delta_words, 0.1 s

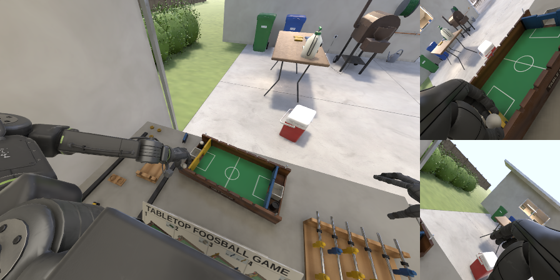R 479 386 139, 1 91 41, 3 -41 91, 81, tips 13 -10 103, 18 89 104, 3 89 105, -11 90 102, -24 88 86. L -111 522 317, -1 100 0, -71 -1 -71, 16, tips 13 -24 104, 20 -53 105, 5 -53 105, -9 -36 48, -18 -35 44. Base. Camera 680, 0 75 66, 100 0 0

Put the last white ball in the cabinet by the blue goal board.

R right 0 tipaway 0 L right 94 down 3 near 20 cw 3 tipright 1 close 15t500497499i500502500m500501499r500501502l501501502 B500500500
